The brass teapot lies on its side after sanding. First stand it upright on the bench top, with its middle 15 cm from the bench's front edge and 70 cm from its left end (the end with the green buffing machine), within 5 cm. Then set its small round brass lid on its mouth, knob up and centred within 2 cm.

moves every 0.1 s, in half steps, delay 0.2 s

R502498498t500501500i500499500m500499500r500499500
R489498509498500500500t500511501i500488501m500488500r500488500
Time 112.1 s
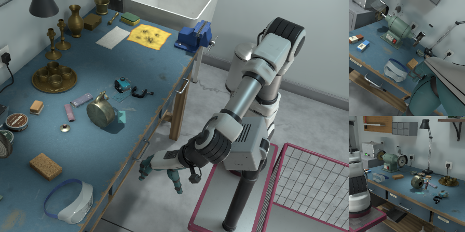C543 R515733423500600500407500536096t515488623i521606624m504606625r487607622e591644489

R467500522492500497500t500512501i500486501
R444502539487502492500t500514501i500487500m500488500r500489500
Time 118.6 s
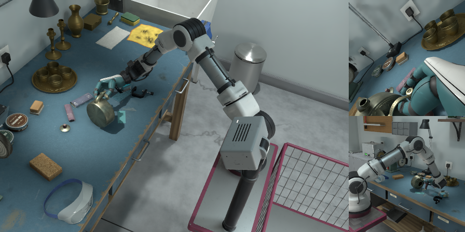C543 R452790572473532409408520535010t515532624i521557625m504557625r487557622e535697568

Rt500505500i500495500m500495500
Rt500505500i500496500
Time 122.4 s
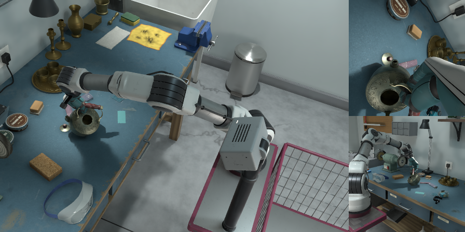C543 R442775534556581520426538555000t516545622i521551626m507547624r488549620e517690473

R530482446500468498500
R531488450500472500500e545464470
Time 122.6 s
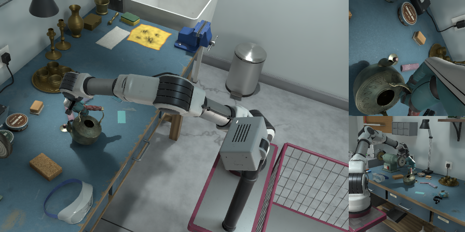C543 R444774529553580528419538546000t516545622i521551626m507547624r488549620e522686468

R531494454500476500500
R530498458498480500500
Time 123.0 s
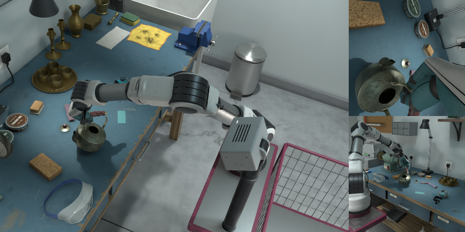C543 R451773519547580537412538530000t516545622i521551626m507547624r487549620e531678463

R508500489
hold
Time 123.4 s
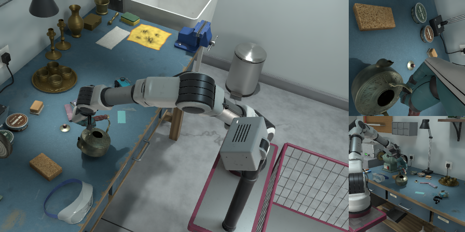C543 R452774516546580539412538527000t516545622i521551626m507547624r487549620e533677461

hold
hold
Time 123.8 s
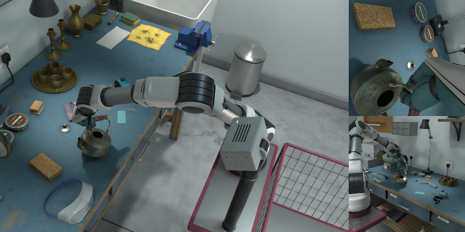C543 R453774516546580539412538527000t516545622i521551626m507547624r487549620e533677461

R502496500
hold
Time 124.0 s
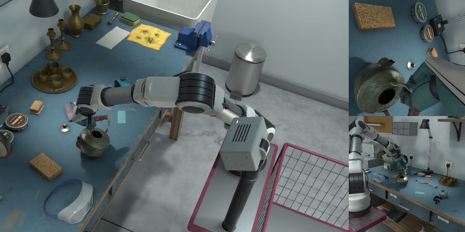C543 R453774516546580539412538527000t516545622i521551626m507547624r487549620e534677461

hold
R500506500
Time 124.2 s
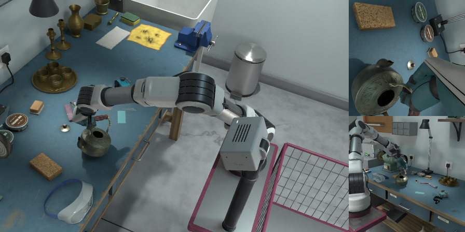C543 R453774516546580539412538527000t516545622i521551626m507547624r487549620e533677461

R498520500
R496524499
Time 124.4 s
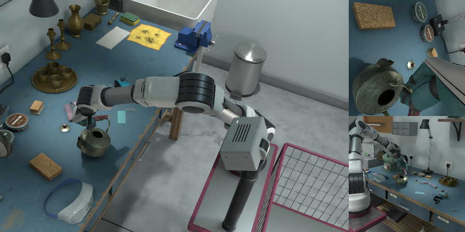C543 R453775516546580539412538527000t516545622i521551626m507547624r487549620e533678461

R496520497
R496518499
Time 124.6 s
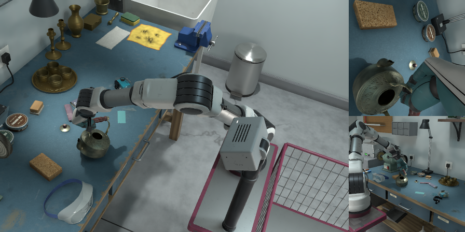C543 R452778516546580539412538527000t516545622i521551626m507547624r488549620e531679461

R494516499
R492514501
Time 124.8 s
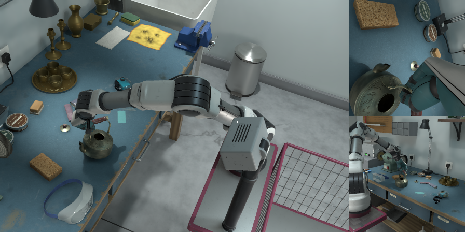C543 R451780516546580539412538527000t516545622i521551626m507547624r488548619e530681461

R490512503
R490510503
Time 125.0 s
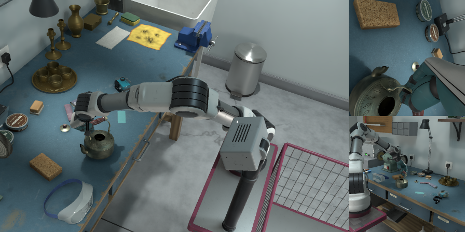C543 R450782516546580539412538527000t516545622i521551626m507547624r488547619e529682461

R490508501
R494504501
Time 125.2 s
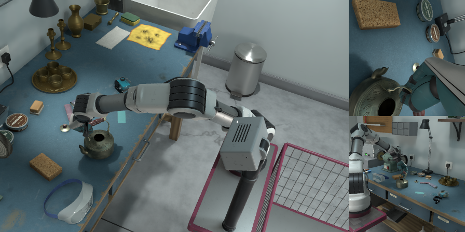C543 R449784517546580539412538527000t516545622i521551626m507547624r488547619e527683461

R500500500
hold
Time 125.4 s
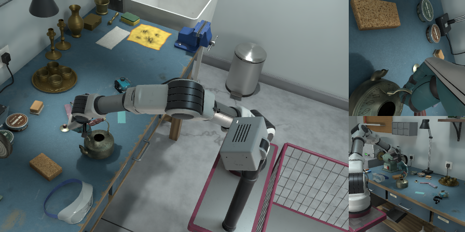C543 R448785517546580539412538527000t516545622i521551626m507547624r488547619e526684462

hold
R500496500t504532481i497476487m498492495
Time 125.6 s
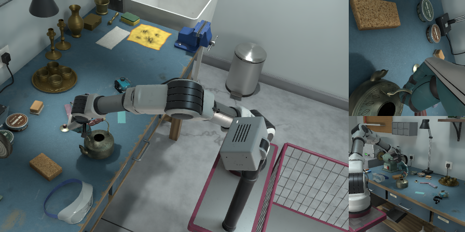C543 R448785517546580538412538527000t516545622i521551626m507547624r488547619e526684461

R500492500t502519490i499487493m497500498r500507502
R500486500t500493500i500509500m497517502r499517503
R500482498t499473503i499525501m498528503r499527502
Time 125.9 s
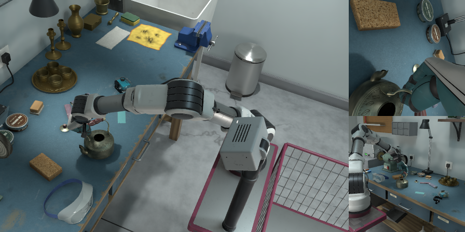C543 R448785517546580538412538527000t516546622i523551626m506547623r488549619e526684462

R498476498t499467503i498523500m499526502r500520501
R498472498t499477502i499517500m500515500r501511500
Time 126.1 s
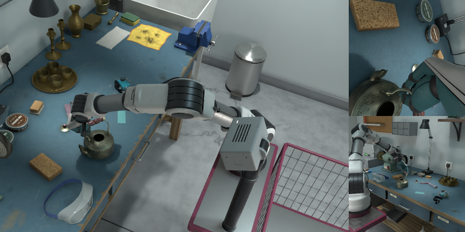C543 R448783517546580538412538527010t516537623i522561626m504563625r487565622e527684462

R496466499t499492500i499506499r500506500
R496468501t500499500r500504500
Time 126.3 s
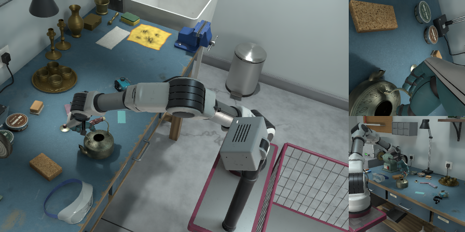C543 R447780516546580538412538527044t515517625i521576626m504576626r487575622e528682462

R491482509
R484500516
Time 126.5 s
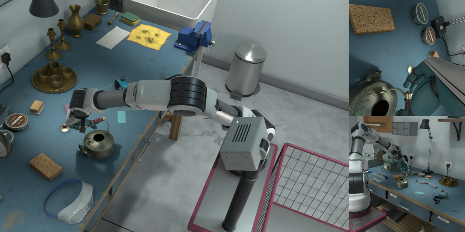C543 R447777517546580538412538527047t515515625i521577625m504578626r487578622e528681463

R481510518
R484512516
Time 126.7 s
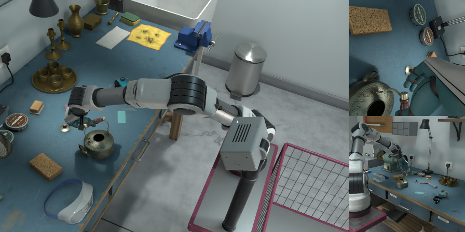C543 R445777518546580538412538527047t515516625i521577625m504578626r487578622e527682464

R485516518
R483518518
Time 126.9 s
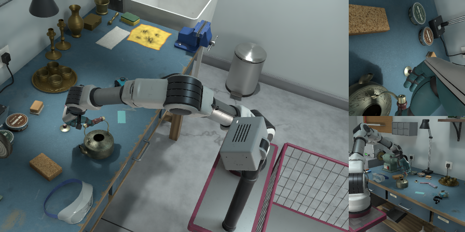C543 R442779520546580538412538527047t515515625i521577625m504578626r487578622e524684466

R484518516
R488516512
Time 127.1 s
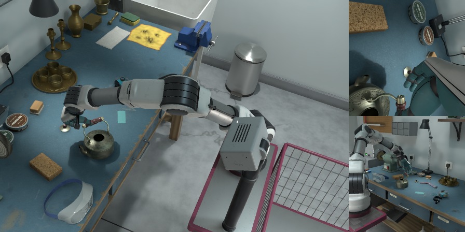C543 R440781522546580538412538527047t515515625i521578625m504578626r487578622e522686467

R493496509495496503500
R495476507491490507500
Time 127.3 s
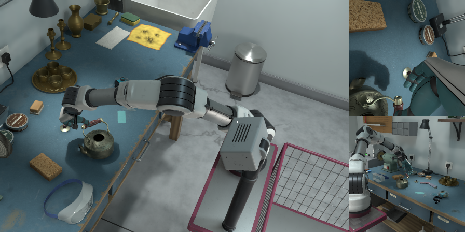C543 R439783524546580538412538527047t515515625i521578625m504578626r487578622e520688468

R490466511486484510500e514462540
R486470516482480512500e514460559
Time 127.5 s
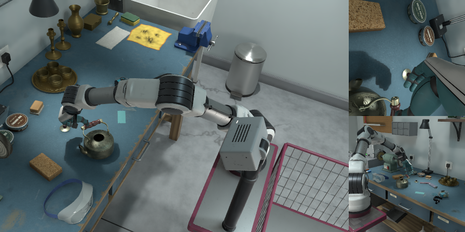C543 R438781525543582537410537523047t515515625i521578625m504578626r487578622e521685471

R481474524478478513500e511460580
R474482529478478515500
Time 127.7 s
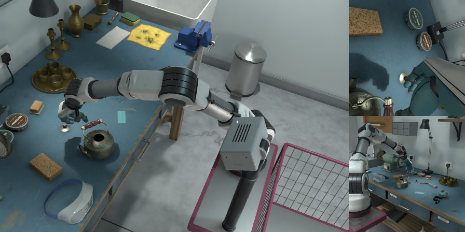C543 R436778526537586535407534514047t515515625i521578625m504578626r487578622e523681477

R469490532478478515500
R469498532478478515500
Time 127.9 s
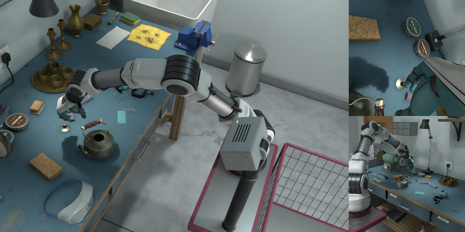C543 R434777528532589532405532505047t515516625i521578625m504578626r487578622e523679481

R467506534476478515500
R467514532478476515500
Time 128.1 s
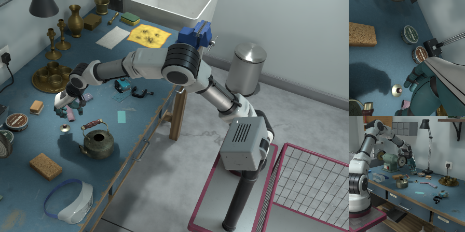C543 R429777532522594525403525493047t515516625i521578625m504578626r487578622e523676497

R471522530478476515500
R476528527478478515500
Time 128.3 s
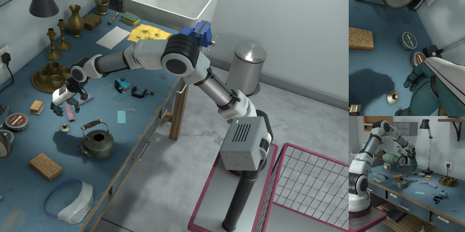C543 R424779536516597519404519482047t515516625i521578625m504578626r487578622e523677509

R483534522478480515500
R486536516478480513500
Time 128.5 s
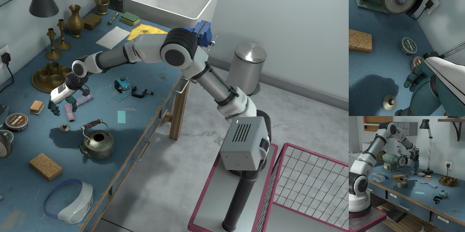C543 R421782538509599513405512473047t515516625i521578625m504578626r487578622e522679521

R493530509482484512500
R497522504487488508500
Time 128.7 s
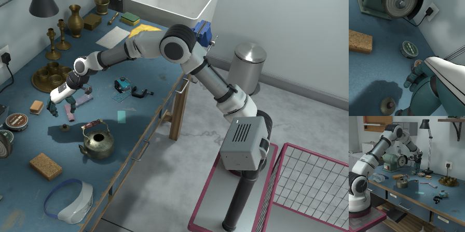C543 R419786540504600505407505465047t515516625i521578625m504578626r487578622e522683532

R500510500
hold
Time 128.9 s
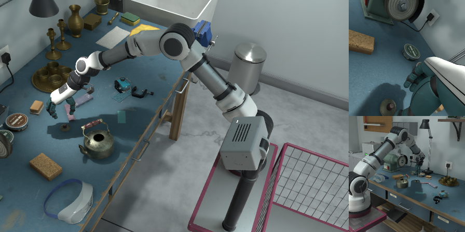C543 R419789541500600501408501460047t515516625i521578625m504578626r487578622e522686538

hold
hold
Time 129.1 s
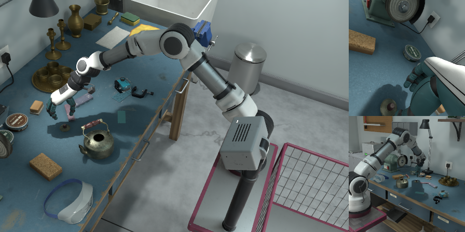C543 R419789541500600500408500460047t515516625i521578625m504578626r487578622e522687539

hold
R501498494
hold
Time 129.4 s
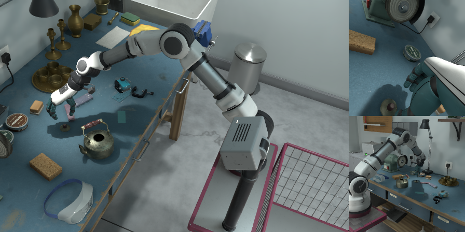C543 R419789541500600500408500460047t515516625i521578625m504578626r487578622e522687539

hold
hold
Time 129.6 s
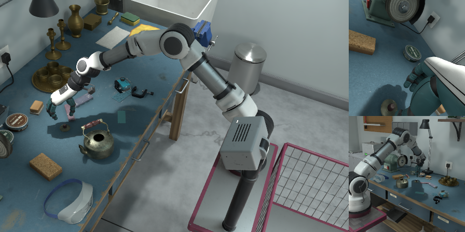C543 R419789540500600500408500460047t515516625i521578625m504578626r487578622e522687539

R502516498t500506500i500495500m500495500r500495500
R504534499
R504542499t500506500i500495500m500495500r500495500
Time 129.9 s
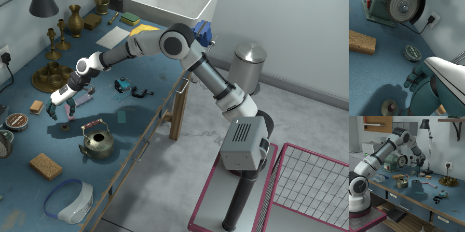C543 R419790540500600500408500460047t515516625i521577625m504578626r487578622e522688540

R502540498t500505500i500495500m500495500r500494500
R502538498t500505500i500495500m500495500r500494500
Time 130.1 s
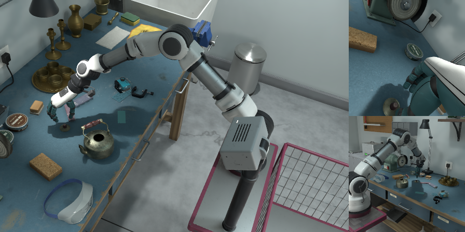C543 R419795540500600500408500460038t515520625i521573625m504573626r487574622e521690541

R502532500t500505500i500495500m500495500r500494500
R502516498t500505500i500495500m500495500r500494500
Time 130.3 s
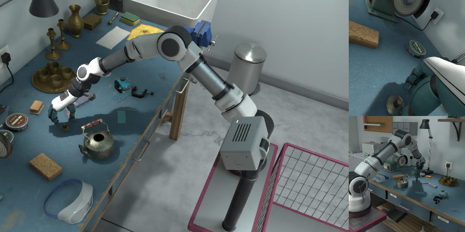C543 R419799540500600499408500460032t515523625i521570625m504570626r487570622e520693543

Rt500505500i500495500m500495500r500494500
Rt500505500i500495500m500494500r500494500
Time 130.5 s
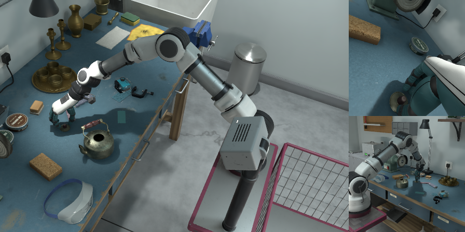C543 R419803541500600500408500460026t515526625i521567625m504567626r487567622e519694544

Rt500505500i500495500m500494500r500494500
R500496498t500505500i500495500m500494500r500494500
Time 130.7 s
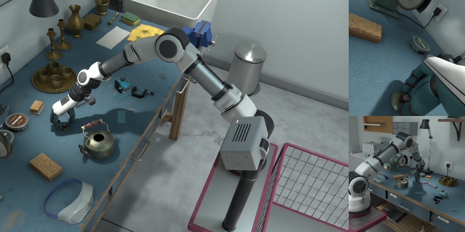C543 R419803540500600500408500460019t515529625i521564625m504564626r487563622e519694544

Rt500506500i500495500m500494500r500494500
Rt499506500i500495500m500494500r500494500
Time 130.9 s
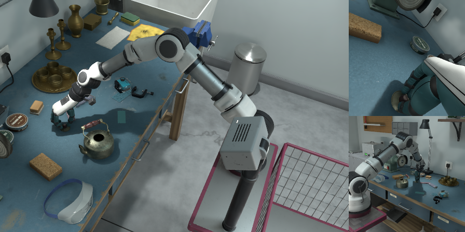C543 R419803540500600500408500460013t515532625i521561625m504560626r487559622e519694544

Rt500501499i500500499m500494499r500495500
Rt500505498i500497499m500499499
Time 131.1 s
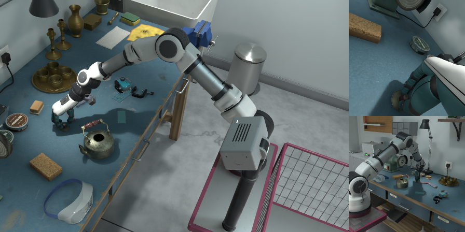C543 R419803540500600500408500460008t515534625i521559626m504556626r487555622e519694544

Rt501511496i500493498m500500499
Rt501514496i500492498m500500499
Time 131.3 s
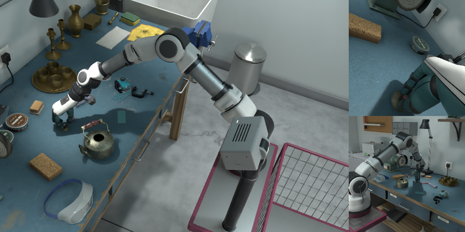C543 R419803540500600500408500460007t515534625i521559626m504553626r487552622e519694544

Rm500498499
Rt502511497i499492497
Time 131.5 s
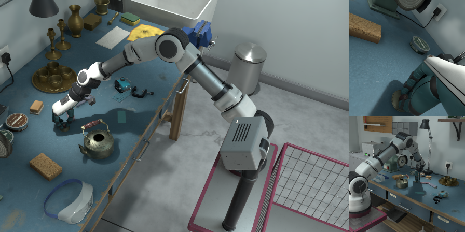C543 R419803540500600500408500460006t515536624i521559626m504554625r487551622e519694544

Ri499491497
R502494498t502511497
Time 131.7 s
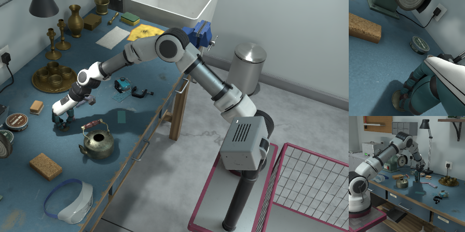C543 R419803540500600500408500460005t515537624i522559626m504554625r487551622e519694544

R502480498t502512496
R505462497i499490497
